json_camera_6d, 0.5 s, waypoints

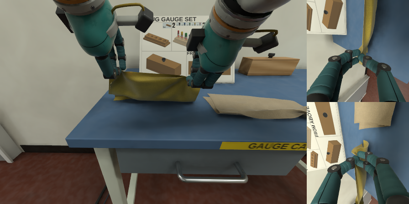R 102 -61 297, 1 28 96, -1 96 -28, 0, tips 0 -5 146, 12 7 147, -12 1 145. L -85 -84 283, -1 27 96, -1 96 -27, 0, tips 0 9 145, 12 -2 145, -12 -3 147. Base. Head 0 29. Camera 1043, 0 -88 -48
{"right": {"position": [0.102, -0.061, 0.297], "rotation": [1.000, 0.007, -0.010, -0.009, 0.960, -0.281], "gripper": 0.000, "thumb": [0.000, -0.005, 0.146], "index": [0.012, 0.007, 0.147], "middle": [-0.012, 0.001, 0.145]}, "left": {"position": [-0.085, -0.084, 0.283], "rotation": [1.000, 0.012, 0.010, -0.009, 0.964, -0.266], "gripper": 0.000, "thumb": [0.000, 0.009, 0.145], "index": [0.012, -0.002, 0.145], "middle": [-0.012, -0.003, 0.147]}, "base": [0.000, 0.000, 0.000], "head": [0.001, 0.499]}

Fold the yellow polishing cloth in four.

{"right": {"position": [0.102, -0.055, 0.291], "rotation": [1.000, 0.007, -0.010, -0.009, 0.952, -0.306], "gripper": 0.000, "thumb": [0.000, 0.017, 0.133], "index": [0.012, -0.010, 0.139], "middle": [-0.012, -0.010, 0.138]}, "left": {"position": [-0.085, -0.075, 0.277], "rotation": [1.000, 0.012, 0.010, -0.009, 0.959, -0.283], "gripper": 0.000, "thumb": [0.000, -0.012, 0.134], "index": [0.012, 0.011, 0.139], "middle": [-0.012, 0.014, 0.138]}, "base": [0.000, 0.000, 0.000], "head": [0.002, 0.498]}
